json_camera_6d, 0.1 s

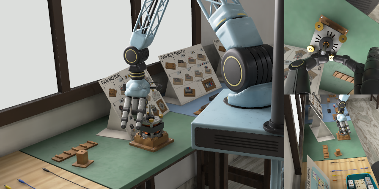R -9 100 1781, 5 95 29, -29 29 -91, 10, tips 0 -19 157, 30 118 162, 0 15 160, -30 122 160. Base. Camera 1524, -6 -96 -29
{"arm": {"position": [-0.009, 0.100, 1.781], "rotation": [0.955, 0.038, -0.294, -0.292, 0.294, -0.910], "gripper": 0.010, "thumb": [0.000, -0.019, 0.157], "index": [0.030, 0.118, 0.162], "middle": [0.000, 0.015, 0.160], "ring": [-0.030, 0.122, 0.160]}, "base": [0.000, 0.000, 0.000]}

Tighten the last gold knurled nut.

{"arm": {"position": [-0.009, 0.103, 1.782], "rotation": [0.956, 0.035, -0.290, -0.287, 0.293, -0.912], "gripper": 0.000, "thumb": [0.000, -0.014, 0.155], "index": [0.030, 0.112, 0.167], "middle": [0.000, 0.003, 0.155], "ring": [-0.030, 0.114, 0.166]}, "base": [0.000, 0.000, 0.000]}
